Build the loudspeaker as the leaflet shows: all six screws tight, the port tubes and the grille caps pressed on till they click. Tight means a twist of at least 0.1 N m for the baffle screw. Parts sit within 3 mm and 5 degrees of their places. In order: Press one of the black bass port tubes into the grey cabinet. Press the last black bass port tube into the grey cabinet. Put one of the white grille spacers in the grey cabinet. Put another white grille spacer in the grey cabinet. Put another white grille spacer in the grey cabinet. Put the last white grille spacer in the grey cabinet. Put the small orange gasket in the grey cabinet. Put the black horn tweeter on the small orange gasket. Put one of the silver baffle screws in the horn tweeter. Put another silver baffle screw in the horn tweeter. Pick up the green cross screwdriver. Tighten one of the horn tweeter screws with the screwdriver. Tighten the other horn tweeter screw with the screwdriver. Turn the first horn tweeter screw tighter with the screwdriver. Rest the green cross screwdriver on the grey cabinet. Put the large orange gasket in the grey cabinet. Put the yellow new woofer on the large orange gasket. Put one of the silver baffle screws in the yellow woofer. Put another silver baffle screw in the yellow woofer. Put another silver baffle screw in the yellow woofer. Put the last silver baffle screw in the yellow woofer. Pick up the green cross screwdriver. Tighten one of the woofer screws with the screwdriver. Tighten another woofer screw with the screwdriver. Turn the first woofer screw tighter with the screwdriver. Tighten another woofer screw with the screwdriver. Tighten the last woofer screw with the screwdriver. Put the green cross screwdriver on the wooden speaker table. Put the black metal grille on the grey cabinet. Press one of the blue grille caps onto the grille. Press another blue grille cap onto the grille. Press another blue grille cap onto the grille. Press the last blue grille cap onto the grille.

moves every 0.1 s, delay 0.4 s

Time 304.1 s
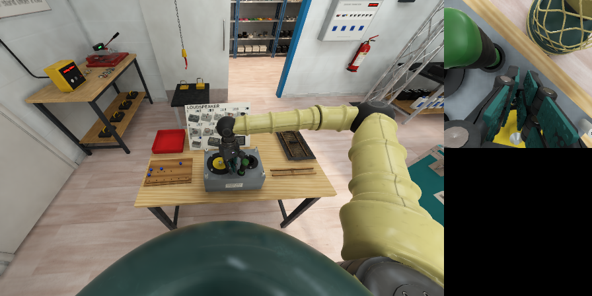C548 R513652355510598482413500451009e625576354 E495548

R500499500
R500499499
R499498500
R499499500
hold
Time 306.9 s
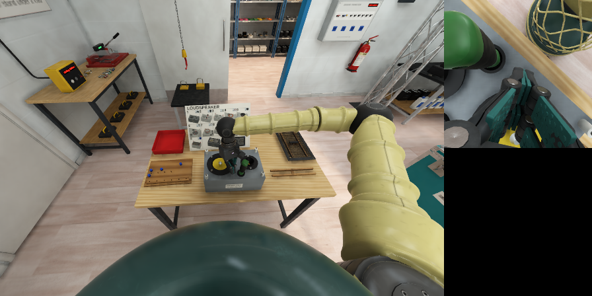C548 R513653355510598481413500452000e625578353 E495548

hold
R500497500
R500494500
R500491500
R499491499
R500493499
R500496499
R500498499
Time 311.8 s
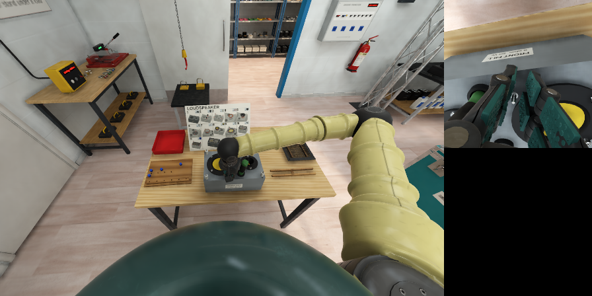C548 R512657349506598516408500539016e627581352 E495548

hold
hold
hold
R500499500
R500498500
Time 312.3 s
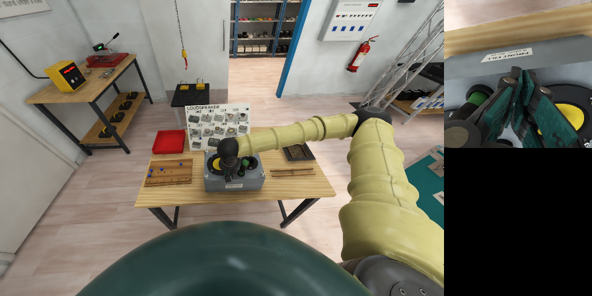C548 R512657349507598516408500539003e626581352 E495548

R500494500
R500488499
R500478499
R501467500499501500500e504483499
R502457501498502500500
R503452500498502501500e507475494
R507451500496504502500e514476489
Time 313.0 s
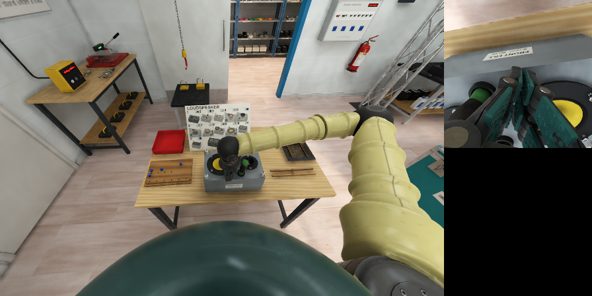C548 R512655349506598516408500539003e627579352 E495548

R514455500493508503500e522480483
R523466500490512505500e532491475
R532481501487516508500e544503464
R537494501485519510500e551514456
R539499501485520511500
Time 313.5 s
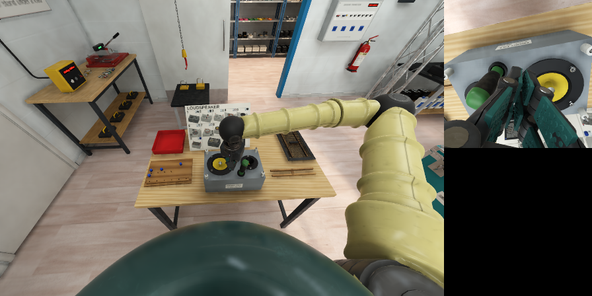C548 R514632349505599513409499542003e631567349 E495548

R537505501486520512500
R535515500488519512500
R534522500490518513500
R534525501491517513500
R534525501492517514500e532517441
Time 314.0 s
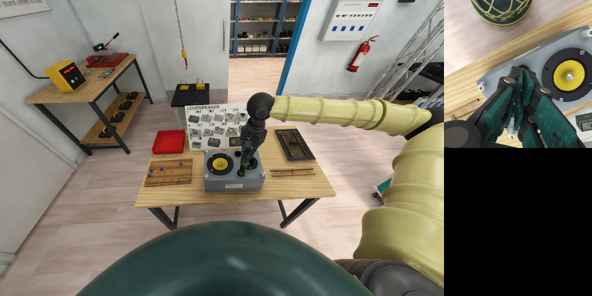C548 R530623349491599490426500567003e653568329 E495548

R533525501493517514500
R531527500494517514500
R529530501495516514500
R527535501496515513500
R525538501497513511500
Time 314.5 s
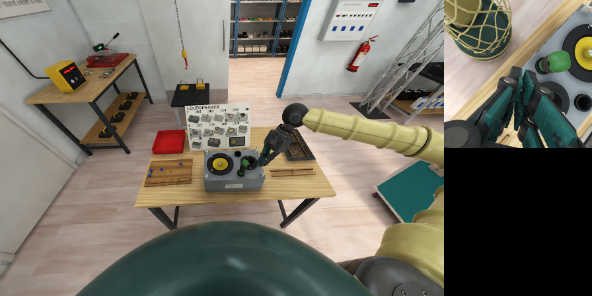C548 R547632350465591479449500586003e674577300 E495548

R523540501498512511500
R523541501499512511500
R523541501499513510500
R522541501500512510500
R521540501500511510500
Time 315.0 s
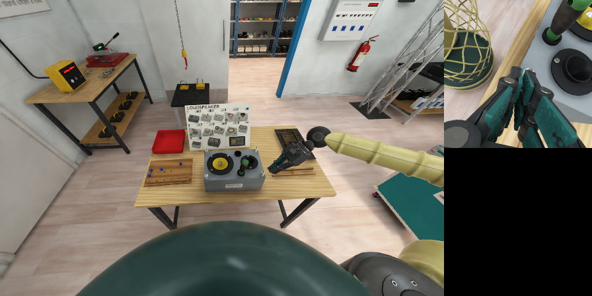C548 R564650351436576486478500598003e683580275 E495548

R519537501500511510500
R516530501501509508500
R512522501501507505500
R506513500501504503500
R501505500
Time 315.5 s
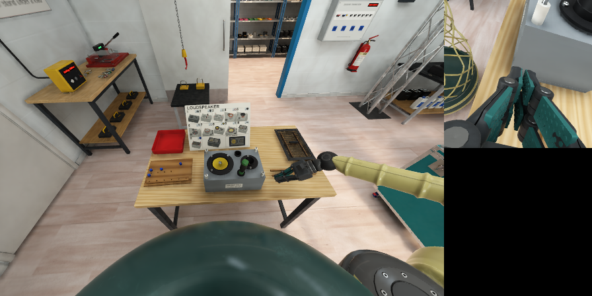C548 R576672351421561500500500600003e685581265 E495548

R499501500
hold
hold
hold
hold
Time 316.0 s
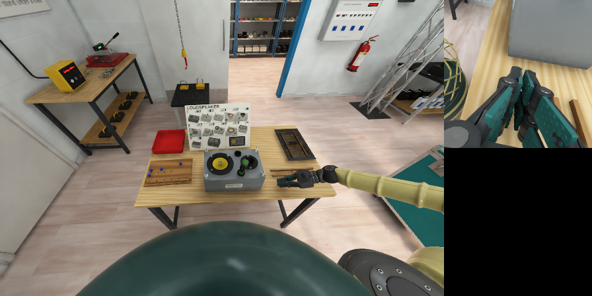C548 R582682352416553509511500599003e685582264 E495548

R499499500
hold
R499499500
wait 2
R499503499
R500507499
R500507499
R500505500
R500503499
R500503499
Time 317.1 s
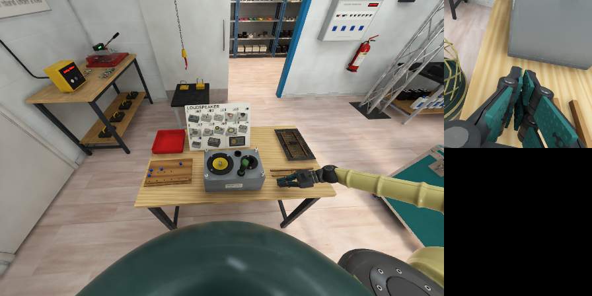C548 R582683352416553509510500599003e685582265 E495548

hold
R499502500
hold
hold
R499500500500500500515
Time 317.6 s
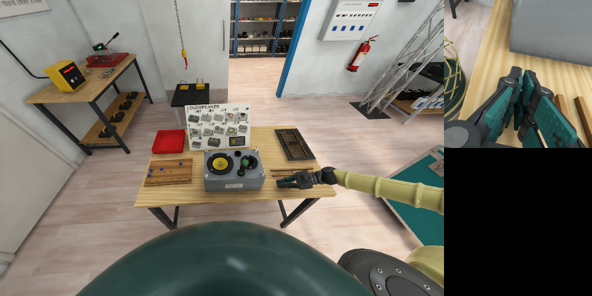C548 R582686352416553509510500599003e684583266 E495548

R499499500
hold
hold
hold
hold
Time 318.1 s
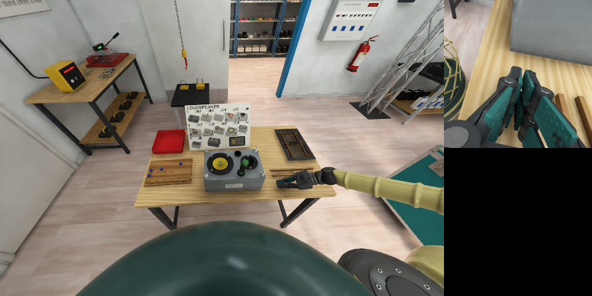C548 R582686352416553509510500599006e684583266 E495548

R500498499
R500495499
R500491500
R499488500
hold
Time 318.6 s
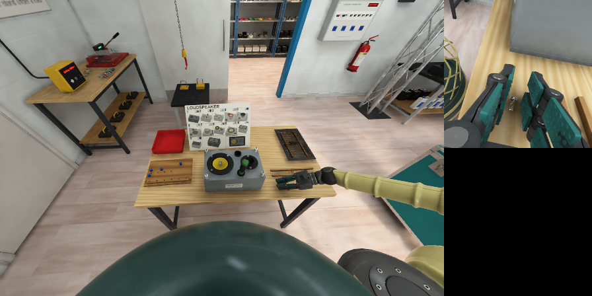C548 R582686352416553509510500599021e684583266 E495548

R499497500
hold
hold
R497500500499500493500
R495501500498500486500
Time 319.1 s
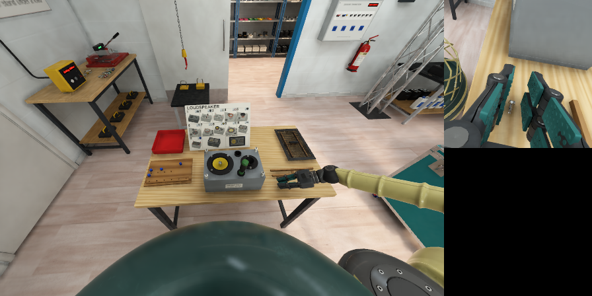C548 R582682352416553509511500599021e685582264 E495548

R494500500498500482500
R493500500497500480500
R493500501497500479500
R493501501498500477500
R493501501498500475500
R493500501497500474500e492507530
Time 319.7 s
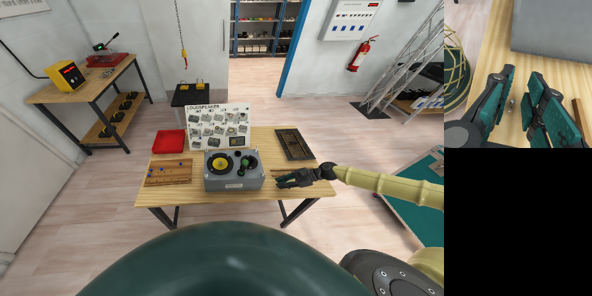C548 R581682351425566508510500599021e685581264 E495548

R492500501497500472500e487511541
R491501501496500469500e482513553
R492499502497500472500
R493499501498500479500
R496499499499500487500
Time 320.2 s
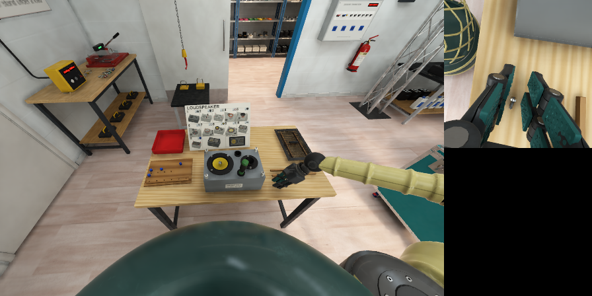C548 R577683352459591504510500599021e683583275 E495548

R498499499
hold
hold
hold
hold
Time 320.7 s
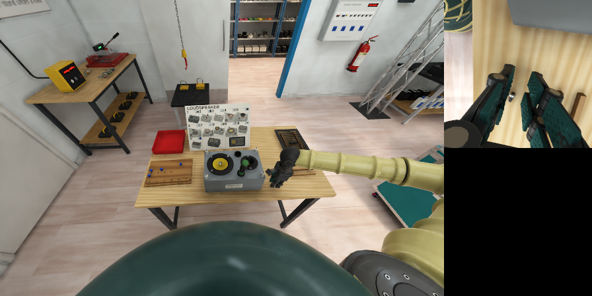C548 R574683352499600501511499599021e675588296 E495548

R500500499
hold
R500500499
hold
R500500500
hold
R501505500
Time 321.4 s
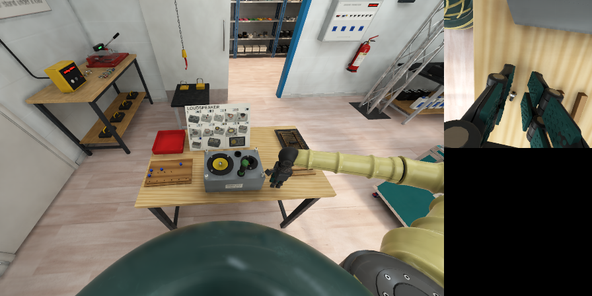C548 R574683352500600500511500599021e674588297 E495548

R503511499500499500500
R503514499
R501514500500499500500
R500511500
R500507500
R500503500
hold
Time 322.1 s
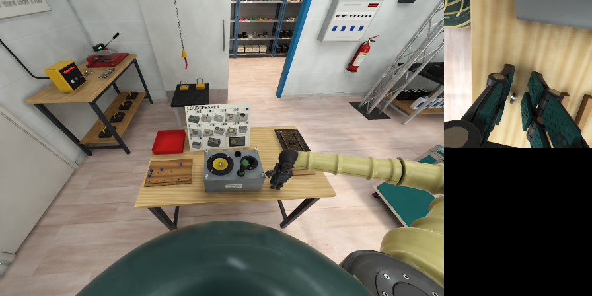C548 R575687352500600500510500600021e674589297 E495548

hold
R499501500500500499490
R499500500500500499490
R499500500500500500483
hold
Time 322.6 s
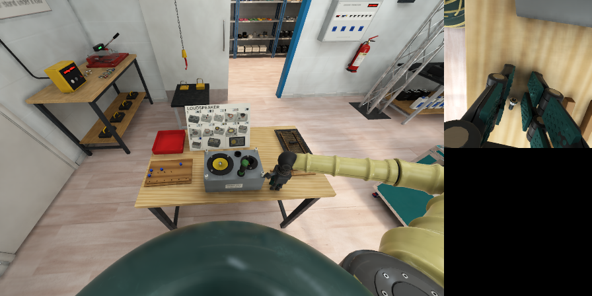C548 R575691352500600500509500600021e674590298 E495548

R500498499
R500496500
R499490500
R498484500500500501500
R496475502500498506500
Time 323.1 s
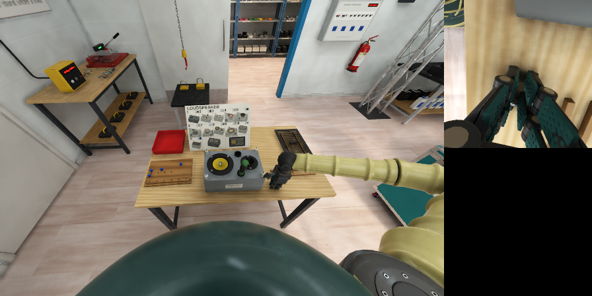C548 R575691352500600500509500600010e674590297 E495548

R492468503500497513500
R488464505501496518500e512489473
R487463505501495520500e512492471
R486462506501495521500
R486461506500495522500
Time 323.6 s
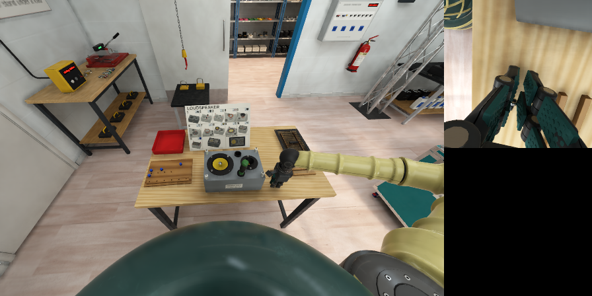C548 R575686352498600500509500600009e675587295 E495548

R486461506499495522500
R486463506499495523500
R485468506499494525500
R482474507498493528500
R481481508497493531500
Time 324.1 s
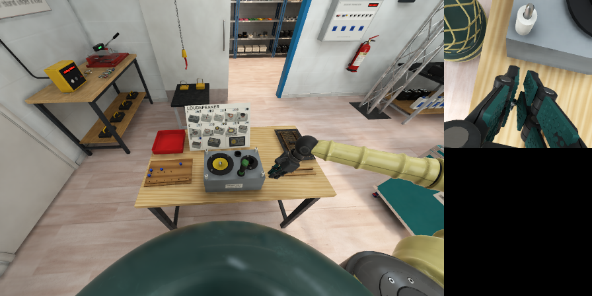C548 R568664355462593500499500600009e681582282 E495548

R480486510496493533500
R481493510495493532500e493517519
R483499508495493530500e491521523
R486503506496495524500e490521522
R490505505497497516500e493517515
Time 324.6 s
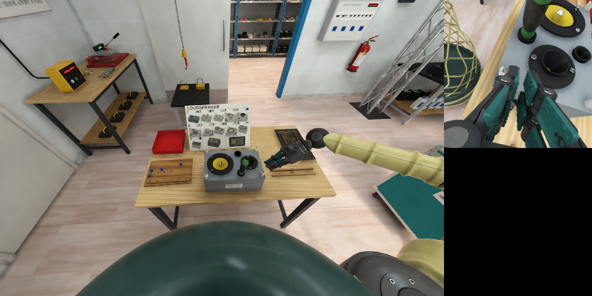C548 R561649358429570492489500599009e682581278 E495548

R494504502498499508500
hold
R499500500500500500500
hold
R499501500
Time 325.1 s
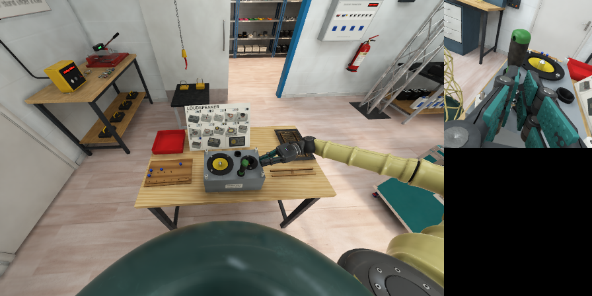C548 R552647362406525477477500597009e678590288 E495548

R499507499
R499512499
R499511499
R499507499
R499504499
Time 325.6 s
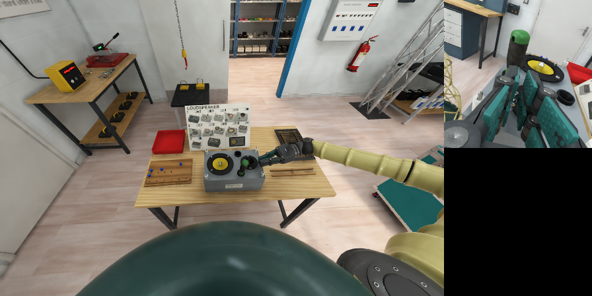C548 R552648363405522477476500597009e677591289 E495548

R500502500
R500502500
R499502500
hold
hold
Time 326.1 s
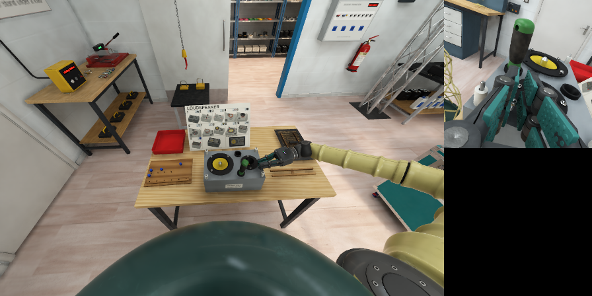C548 R552653362405522477476500597009e677592290 E495548

R499501500500500500514
R499500499500500500511
hold
hold
hold
hold
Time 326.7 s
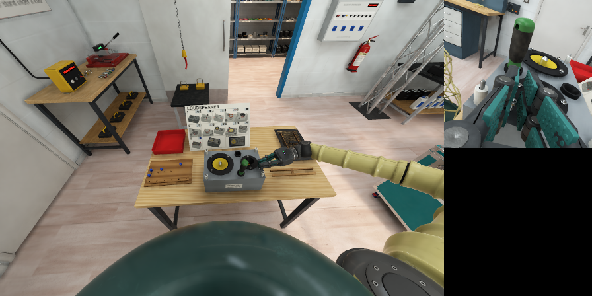C548 R552653362405522477476500597013e677593290 E495548

R500497500
R500494500
R499490500
R499487500
R499491500
hold
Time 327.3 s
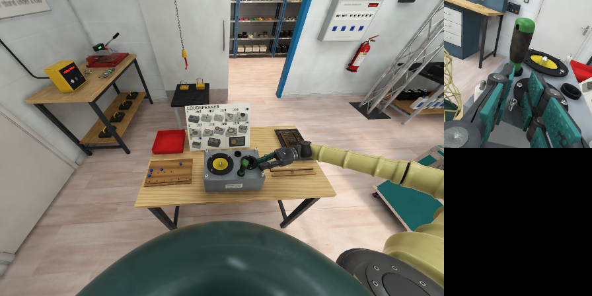C548 R552653362405522477476500597021e677592290 E495548

hold
hold
R499490500
R499481499501499497500
R497481498503496487500
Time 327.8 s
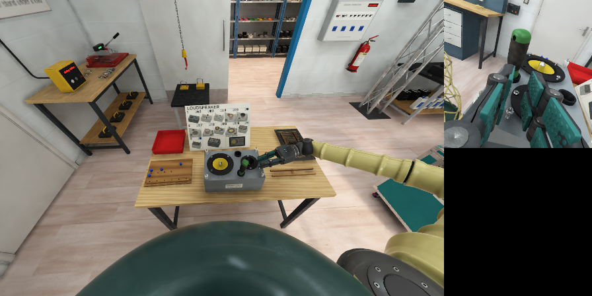C548 R552648362405522477476500597021e677591289 E495548

R494486497506493477500
R491492496510490469500
R491498496513489464500e491486524
R491501496515489461500
R491503496517488460500
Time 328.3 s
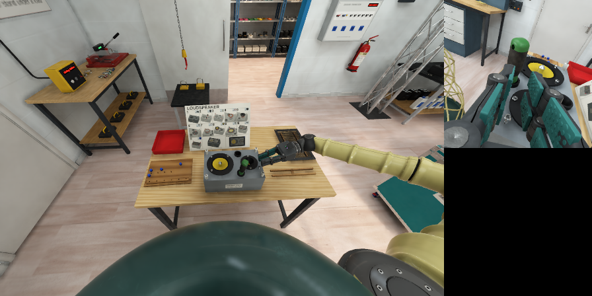C548 R552644362406526476475500597021e678588288 E495548

R492505497518489463500
R493508498517490469500
R495512498511494480500
R497515499505497490500e490503516
R499512499
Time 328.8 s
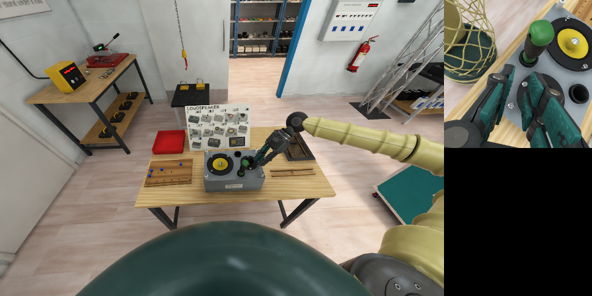C548 R547643360451583476456500590021e672580303 E495548

R500506499
hold
hold
R501505501
R504511502
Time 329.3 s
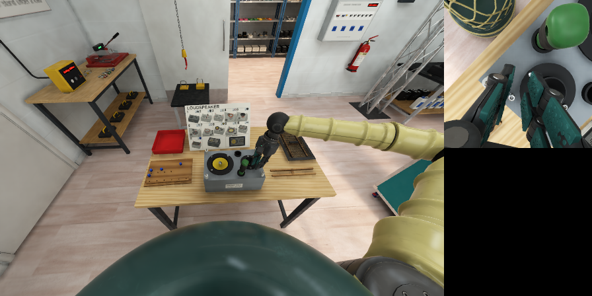C548 R545648359481597488447500585021e665576315 E495548

R505513501
R503511500
R500507500
R499503500
R499501500
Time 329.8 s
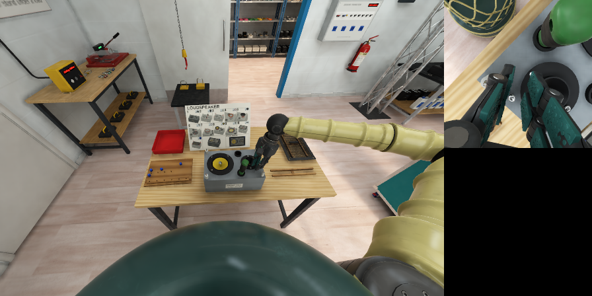C548 R546650360481597488447500585021e665577315 E495548

hold
hold
R499500500500500499479
hold
hold
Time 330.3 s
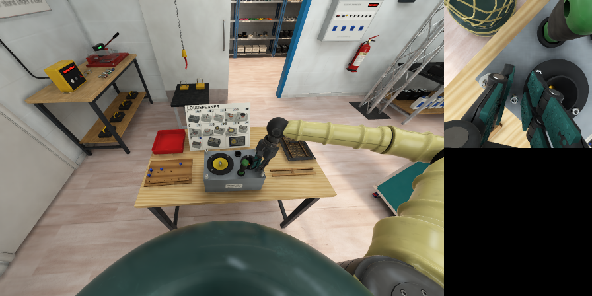C548 R547654360481597488447500585021e665578315 E495548

hold
hold
hold
hold
R499499500
R499496500
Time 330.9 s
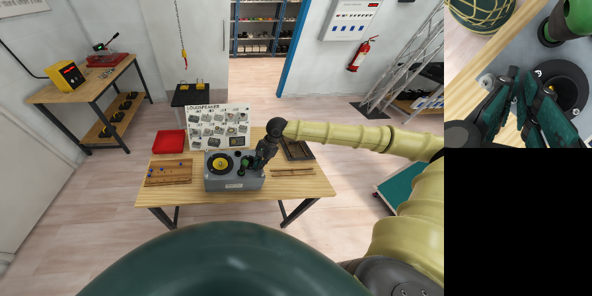C548 R547654360482598488447501585009e665578315 E495548

R499489500
R499481499500499500500
R496470499500495500500e501491501
R492461498500491500500e497491505
R488453498500486500500
R485450497500480500500
R479459496499472500500
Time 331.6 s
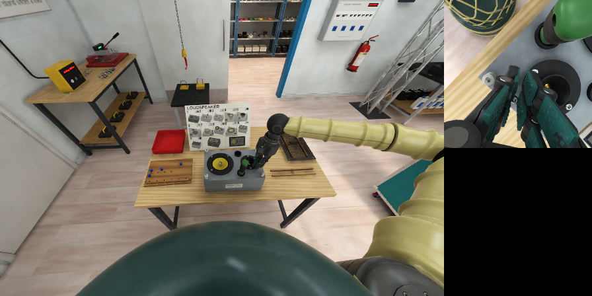C548 R547648360482598488446500584009e665576315 E495548

R473472495499465500500e473489533
R469482495499462500500e468494537
R469488495499460500500e465493537
R469493495500459500500e463494536
R469499494500459500500e461498535
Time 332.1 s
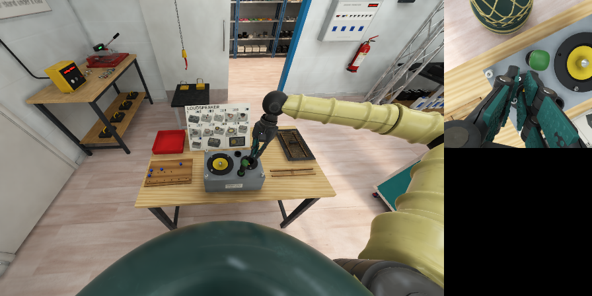C548 R540627358486598484423499564009e660568322 E495548

R468507494500460500500e459502534
R470517496500462500500e463507530
R476529497500469500500e468516524
R483538497500477500500e477520517
R491543497501488501500
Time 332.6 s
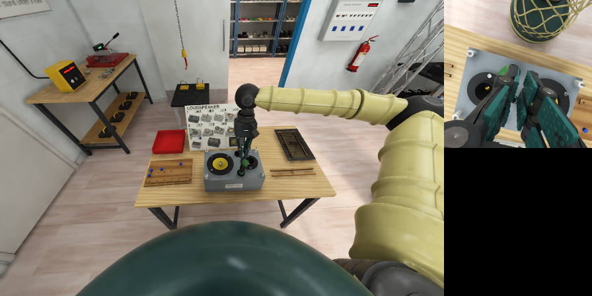C548 R523622355503598478401500487009e641565341 E495548

R497544499501496501500
R500536499e499519500
R501524500e501515499
R501512500e500509499
hold
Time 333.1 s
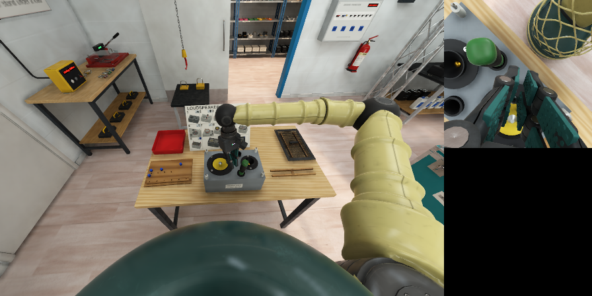C548 R513640354512598481415500447009e626573353 E495548

R500500499
hold
R500500500
R499504501
R499507502
